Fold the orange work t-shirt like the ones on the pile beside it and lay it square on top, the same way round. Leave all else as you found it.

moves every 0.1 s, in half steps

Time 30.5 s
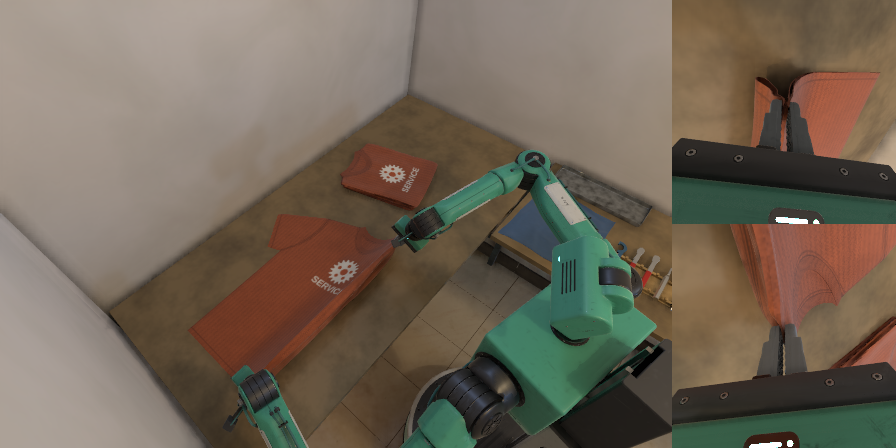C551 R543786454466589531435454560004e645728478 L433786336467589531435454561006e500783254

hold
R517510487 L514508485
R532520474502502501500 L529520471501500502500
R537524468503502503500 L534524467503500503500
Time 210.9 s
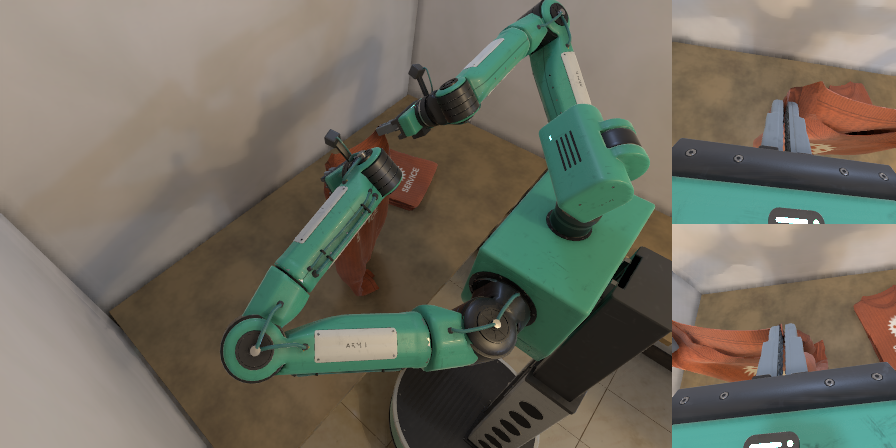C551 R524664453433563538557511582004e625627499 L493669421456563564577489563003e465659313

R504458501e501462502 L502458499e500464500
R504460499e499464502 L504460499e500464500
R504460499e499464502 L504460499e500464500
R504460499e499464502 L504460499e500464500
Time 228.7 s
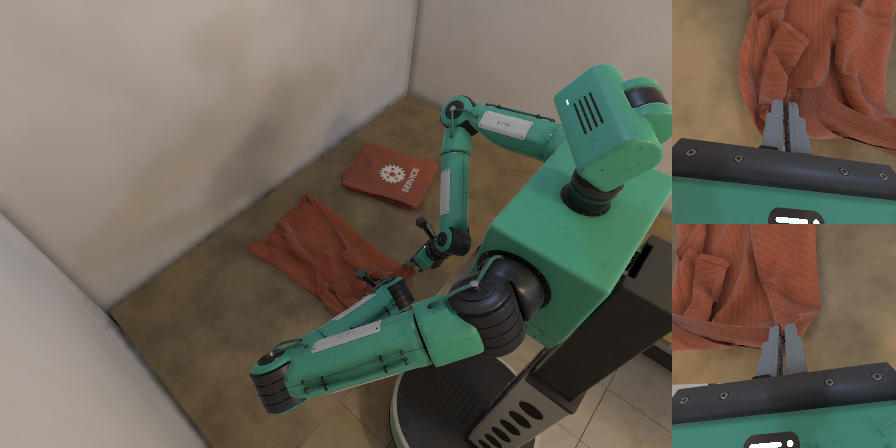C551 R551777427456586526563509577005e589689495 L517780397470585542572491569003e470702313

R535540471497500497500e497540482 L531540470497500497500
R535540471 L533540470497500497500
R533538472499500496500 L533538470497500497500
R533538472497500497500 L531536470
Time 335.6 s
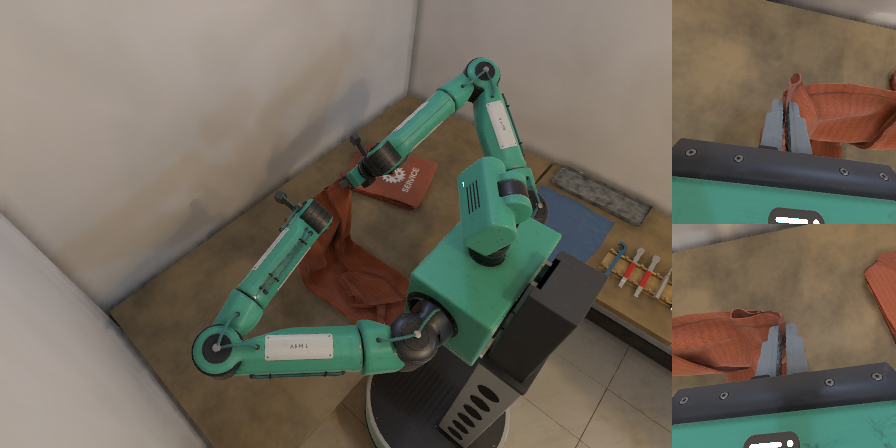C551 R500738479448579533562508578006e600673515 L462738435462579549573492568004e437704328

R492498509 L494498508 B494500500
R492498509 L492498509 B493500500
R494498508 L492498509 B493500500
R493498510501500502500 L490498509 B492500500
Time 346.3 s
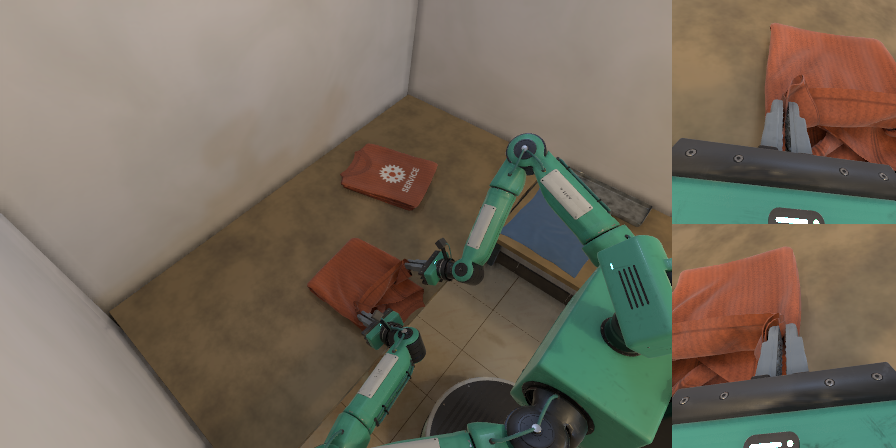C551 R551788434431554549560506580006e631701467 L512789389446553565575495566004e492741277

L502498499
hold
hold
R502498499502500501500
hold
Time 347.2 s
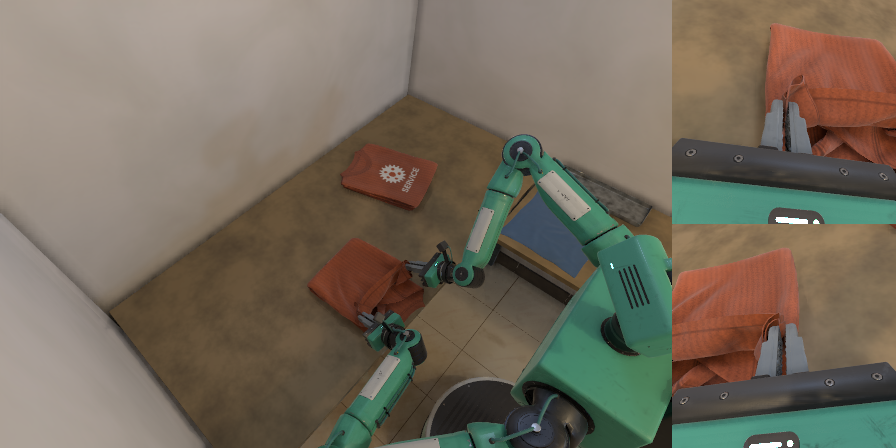C551 R552789433431551552562505578006e627700465 L513790388445551566575495566004e493742276

R511508488509510504500 L514504490506500507500
R513510488511510503500 L515506487506500507500
R515510487511510503500 L517508487506500507500
R514508485509510504500 L517508487507500508500
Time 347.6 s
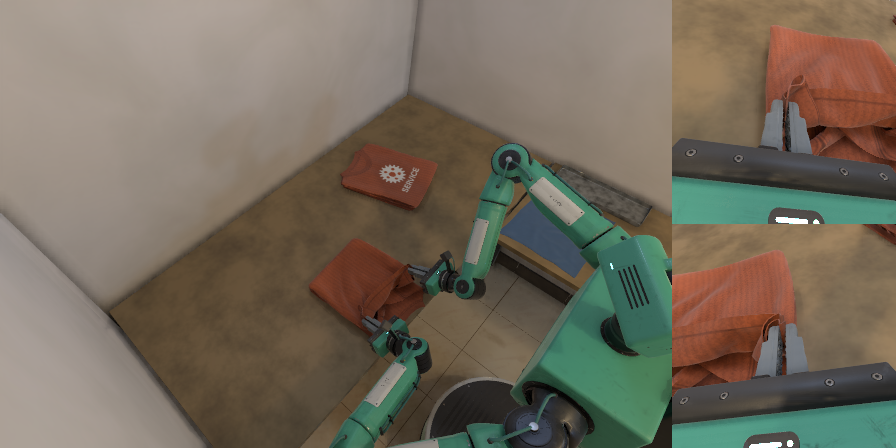C551 R554791431434545560567500574006e620705461 L515791386442545568575496566004e494745275

R514508485509510504500 L517508487507500508500
R513508486509510504500e467526480 L517506487506500507500
R513508488509510504500e469526480 L516506489506502507500
R513506488509510504500e472524481 L516504489506502507500
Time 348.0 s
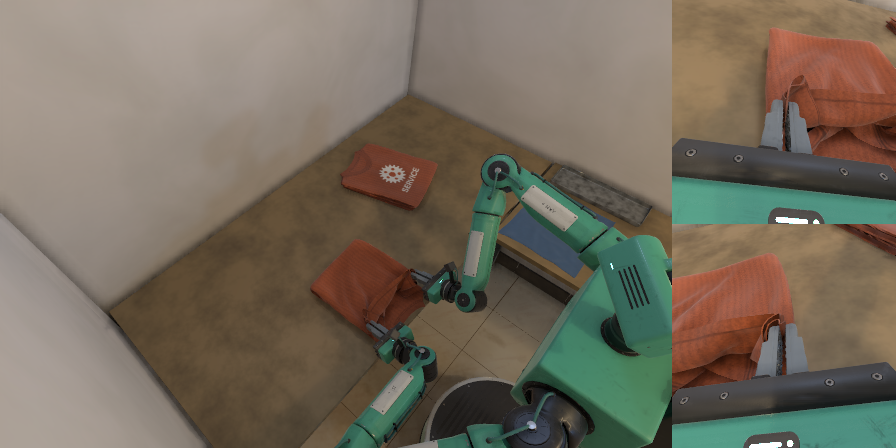C551 R557793428438539568573497569006e613711457 L518793383440539570575497566004e495749274

R513506488509508504500 L514504490506500505500
R512504490507506504500 L512504492506500505500
R508504493505504503500 L509504495
L506500498501500502500
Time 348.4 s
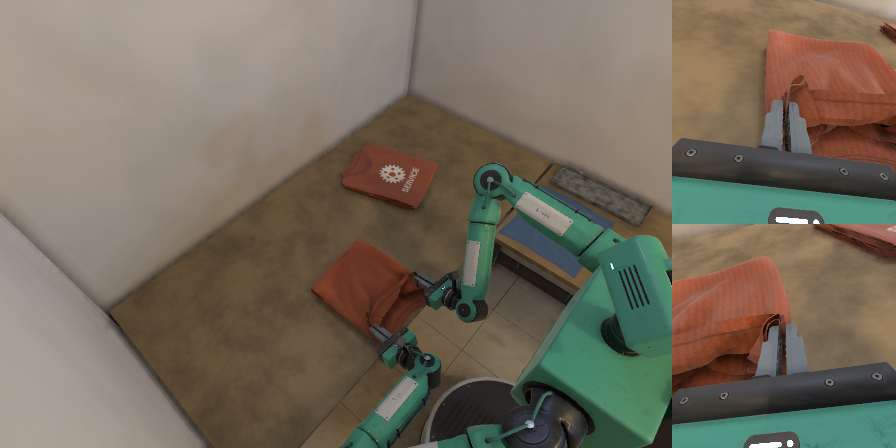C551 R559794426440534572576495565006e609716454 L520794381439535572576497565004e496752274

hold
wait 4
R502498501
L504498501
R502500501
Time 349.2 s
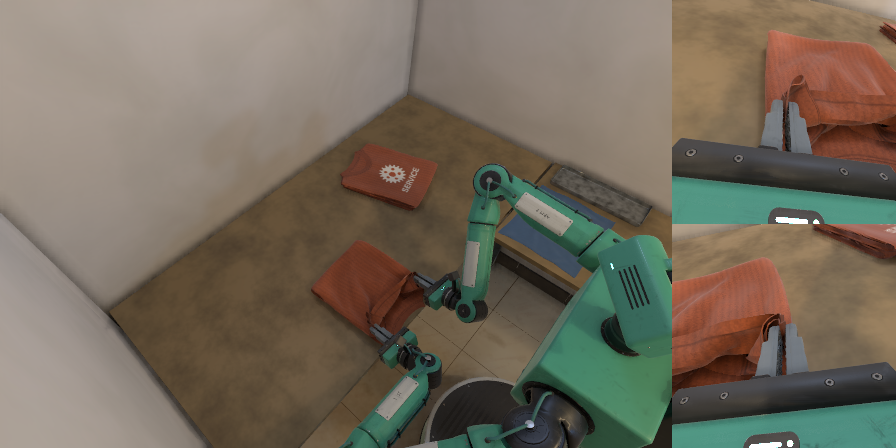C551 R559794426440534573576495565006e609716454 L521794381439534572575497566004e496752274

hold
hold
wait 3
R504498499500500500507 L501498498500500500515
R506498498500500500520 L503498495500500500521
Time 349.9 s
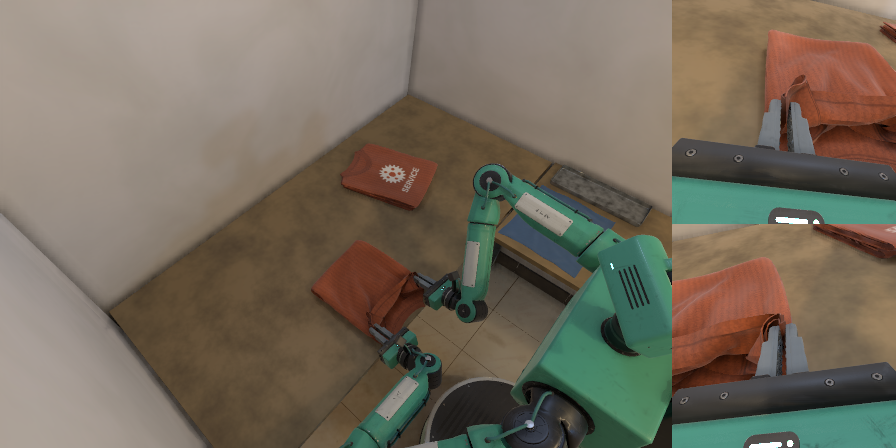C551 R559795426440534573576495565016e609716454 L521794381439534572575497566018e496752274

R508498500 L503498495
R508500500500500500513 L503500495500500500513
R508500500 L503500495
R508498498 L504498493
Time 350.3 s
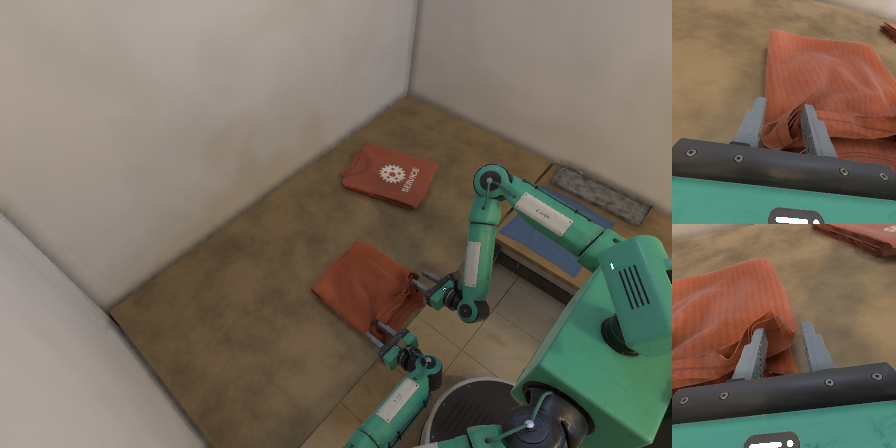C551 R560795426440534573576495565038e609716454 L521794380439535572575497566038e496752273

R516496491497500497500 L513496486495500497500
R527494484492500494500 L520492477492498494500
R534490480489498491500 L526488474491498490500
R534486480488498487504 L524486474488498489500e496484501
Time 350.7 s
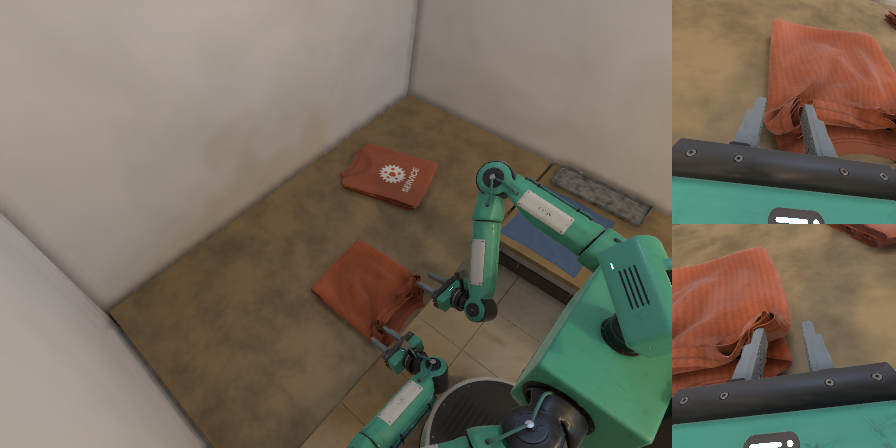C551 R565793422442542570575495566038e611715456 L525793375441542569575496567038e496751271

R523482485486498487500 L516482483486498487500
R511482495484498488500 L510480493483498486505
R506478498483496486500e535460519 L506478498483498486500
R504474501483496484500e539452520 L502476501483498486500
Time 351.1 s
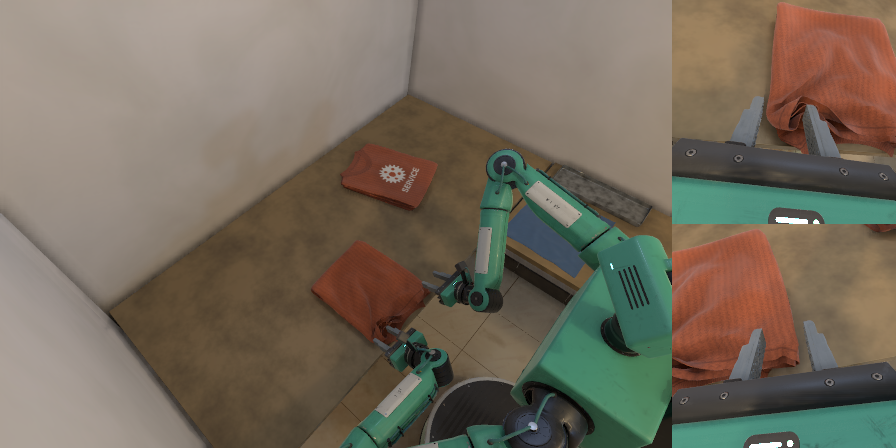C551 R567789421446556563573494568042e617709460 L526789374445556562573496568043e494746272

R501472502483496484500e544454521 L501474502483496486500
R499472502482496487500e545460518 L501470504483496486500
R497470505482496487500 L498468507483498484500
R496470507483496486504 L495468510483498486500
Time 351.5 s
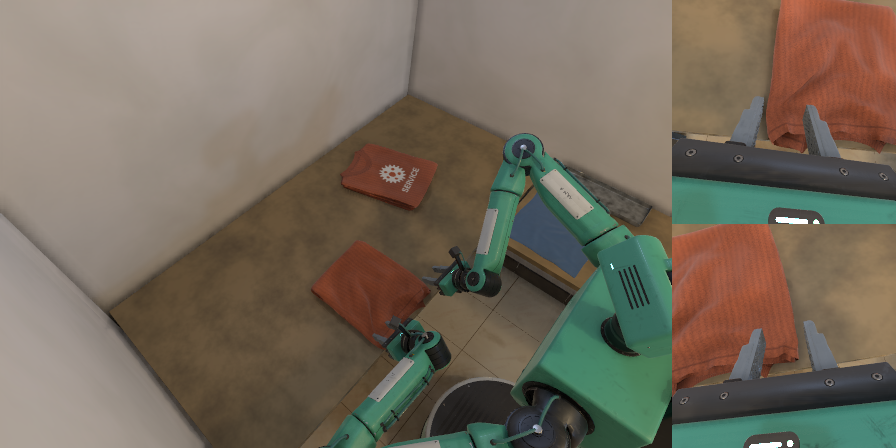C551 R567783422451569553571496571042e627699464 L526783375451569553571497570043e492739276

R492470509486498487500 L493470512484498488500
R488472510486498489500 L490472515486498487500
R488474510487498491500 L490474515488498489500
R491478511490498493500e529478508 L492476515491498492500
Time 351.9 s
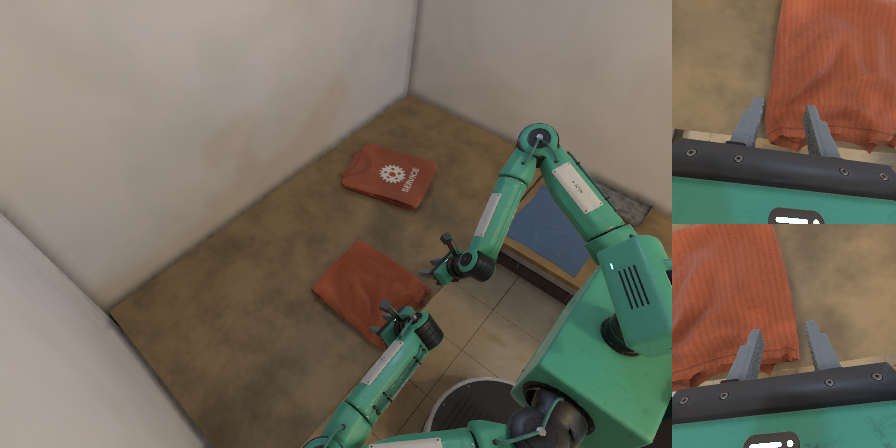C551 R564778424456578545569497572046e635693467 L523777378457578545570497571043e491732279

R495486506e516482504 L496484509494500495500
R499494502e504494501
R502498499500500500503
hold
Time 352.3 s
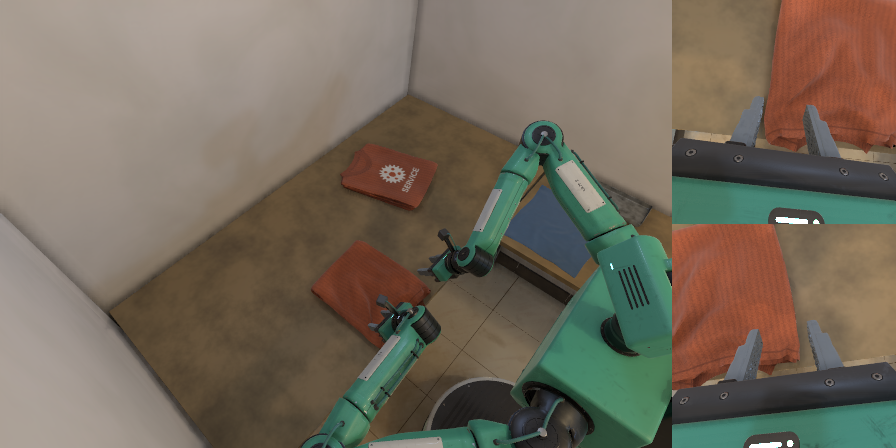C551 R563777425457579544569497572049e636691467 L523776379458579544570498571043e490731280

R502498499500500500495
hold
hold
hold
hold
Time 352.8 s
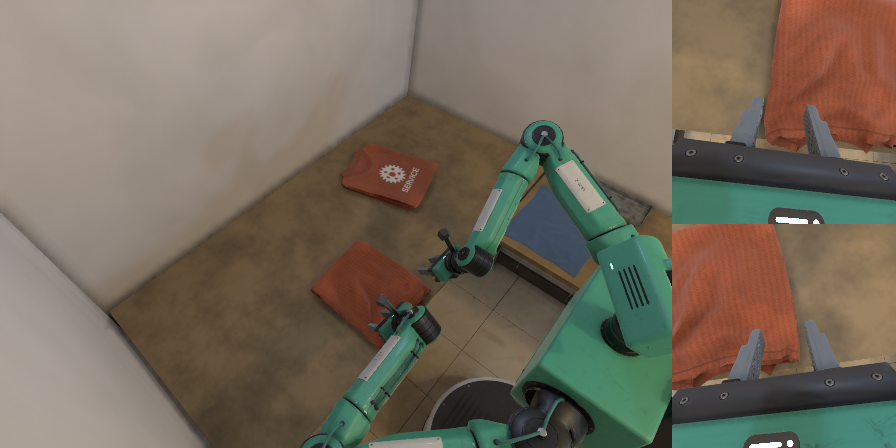C551 R563777425457579544569497572044e636691467 L523776379458579544570498571043e490731280

R503504497503494497500 L501502498503494497503
R503508497507488494506 L503508497507488494506
R503510495508484491500 L505510496508484493500
R503510495508482491504 L508510498510482491504
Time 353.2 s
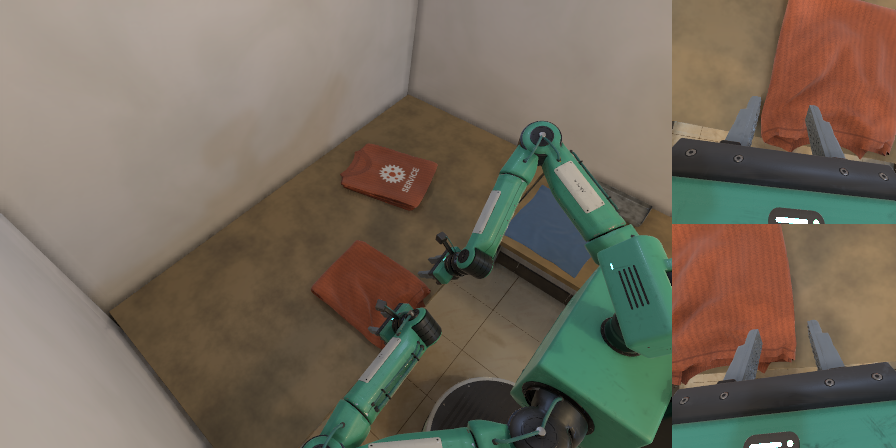C551 R563779424457579544561490578055e635691466 L523778378457579544563491577053e491733280

R505512494510478491500 L508512498509480489500
R505512494511478488504 L507512496511478488505
R503514495513476488500e485490490 L509514495511476488500
R503516495513474486505e484488488 L508516493511474488505
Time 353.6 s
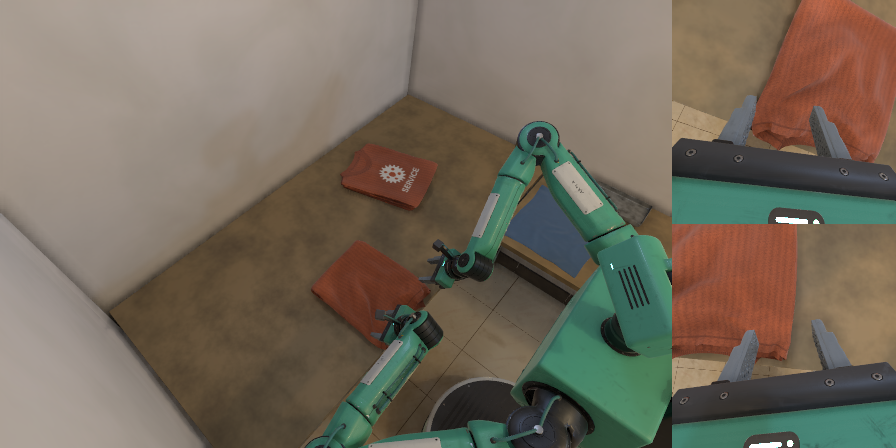C551 R564782423456579543545478586064e633689465 L524781377457579543547479586063e491737280

R505516494513474486500 L509518495513474486500
R504516493513474486506 L509518495514472485505
R504518493514472485500 L509518495514472485500
R505518494514470485505 L509518495514472485506
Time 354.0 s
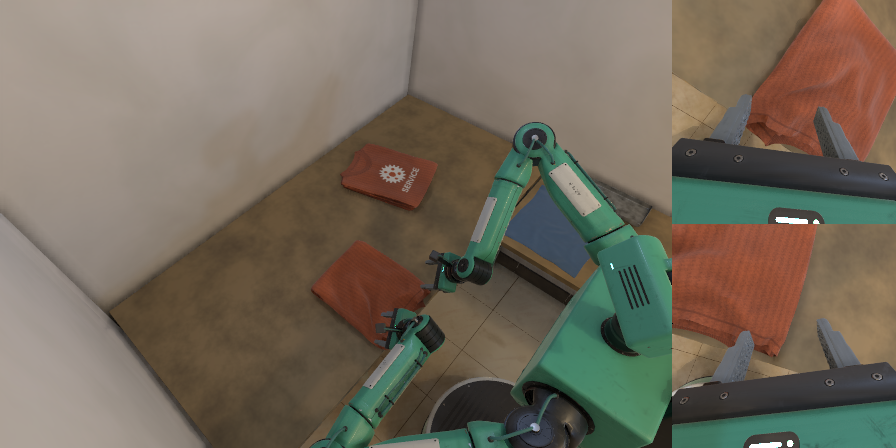C551 R564786422456579542524465591075e629688462 L526786377457579543526466590074e492743280

R505518494514470485500e481488485 L509518495514470485500
R505518494514472485506e478490483 L509518495514470485505
R502518493514472485500e486508496 L509518495514470485500
R504520493514470483505e493526506 L511520495514470485506
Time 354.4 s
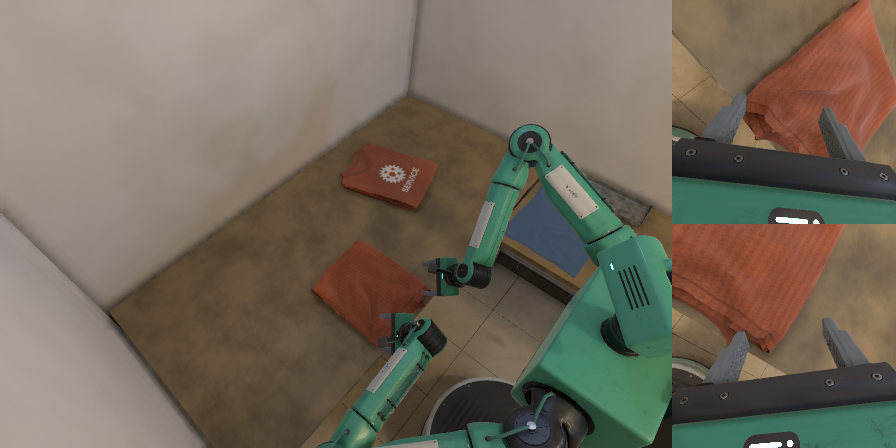C551 R564790420456580541499454589086e625687460 L527790376456580542501454589085e494749280

R505518494514470485500e499532511 L512520497514472485500
R505518494514470485505e498530509 L511518495514472485505
R506518492514472485500e489520499 L508516493514472485500
R504516493514474485504e489514499 L509516495514472485504
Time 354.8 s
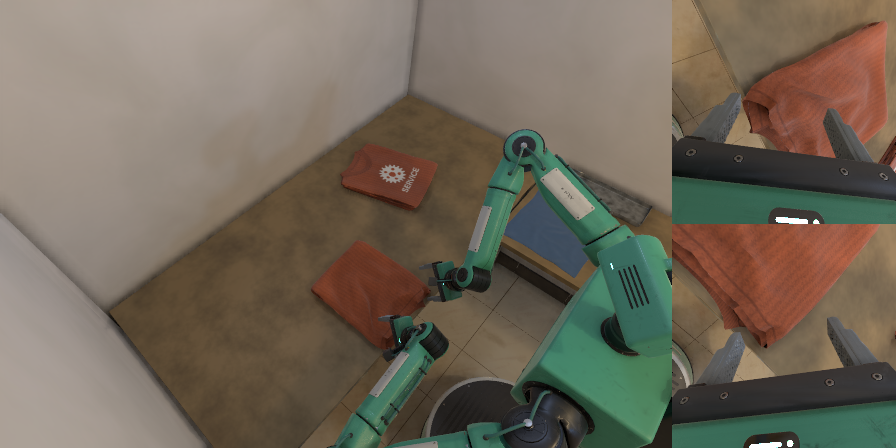C551 R565795419456580541474446580095e624692461 L529794375456580541476446581094e496755279

R502516493513474486500e492512500 L509518495513472486500
R503516495511474488505e494514500 L509516495513474486504
R505514494511476488500e491510496 L509514495511476488500
R504514493511478488503e491516498 L509514495511478488504
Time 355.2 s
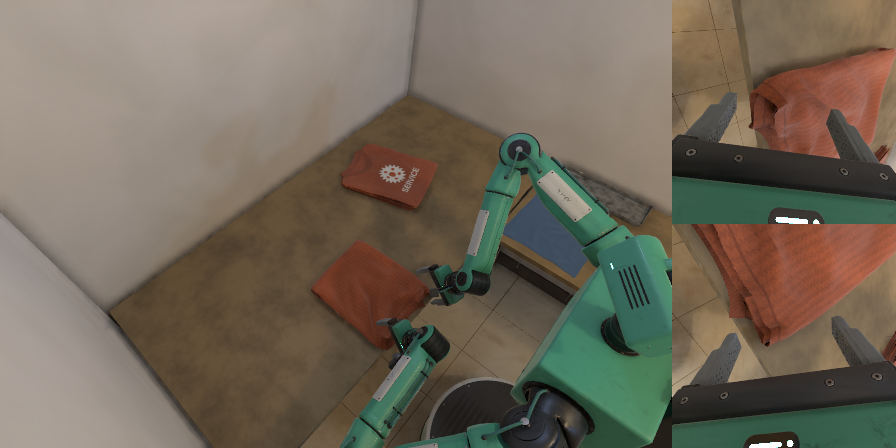C551 R565798418456581540455442568103e622695460 L531798374456581540456442569102e499761278

R503514495511478488500e494514502 L508512498511480488500
R503512497510480491503e496516501 L505512496510482491500
R505510496508484491500e496510499 L506510498508484491500
R505508496506486492500 L508508498506486492500
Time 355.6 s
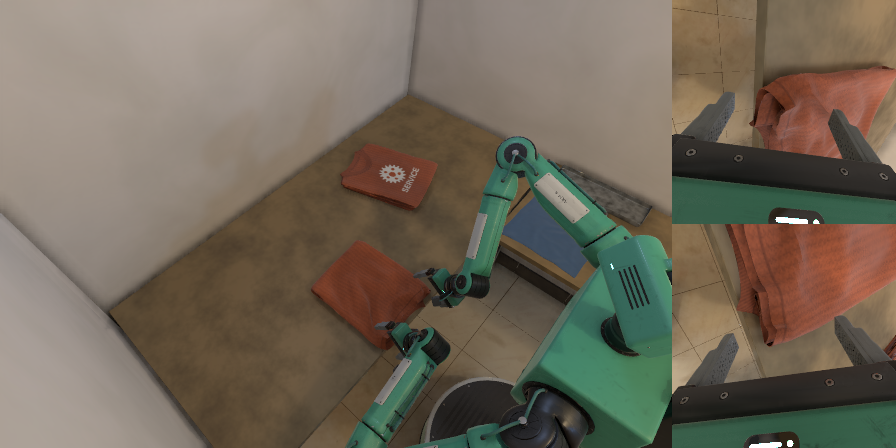C551 R566801417457581539442442557106e621698460 L532801373457581540443442558102e501765277

R503504497505492496500 L505504496
L503500497502498499505
R502498499500500500500 L502498499
R502498499 L502498501500500500497
